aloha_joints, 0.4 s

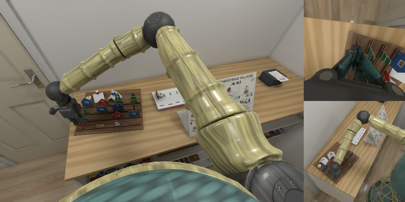R joints 102 8 62 96 100 63 11, 672 165 89, 0 1 -100, 95 -31 0, 2. Torso joints 745. Base. Head -24 49. Camera 123 -31 740, 61 -26 -75, -40 -92 0
[1.779, 0.135, 1.081, 1.675, 1.752, 1.092, 0.189, 0.02, 0.745, 0.000, 0.000, 0.000, -0.411, 0.847]

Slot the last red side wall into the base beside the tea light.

[1.837, 0.218, 1.085, 1.751, 1.766, 1.071, 0.374, 0.00, 0.745, 0.000, 0.000, 0.000, -0.410, 0.847]
